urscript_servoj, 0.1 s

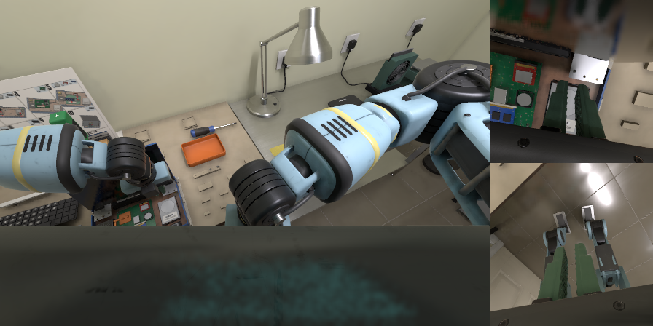R joints 101 13 -103 132 -100 81 -61, 227 -22 972, 1 0 -100, 0 -100 0, 11. L joints 97 54 -113 122 -118 71 -79, 380 261 891, 16 8 -98, 42 -91 0, 11. Torso joints 502. Base. Head 0 54. Camera 107 0 1417, 58 0 -81, 0 -100 0
servoj([1.7552, 0.2341, -1.7929, 2.3022, -1.7387, 1.4150, -1.0574]) # right
rq_move(230) # right
servoj([1.6864, 0.9478, -1.9755, 2.1373, -2.0662, 1.2360, -1.3873]) # left
rq_move(231) # left
set_torso([0.502])
set_base([0.000, 0.000, 0.0000])
set_head([-0.0010, 0.9491])

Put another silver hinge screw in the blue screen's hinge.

servoj([1.6936, 0.7780, -1.9505, 2.0109, -2.0030, 1.2393, -1.3566]) # left
set_base([0.000, 0.000, -0.0001])
set_head([-0.0021, 0.9492])
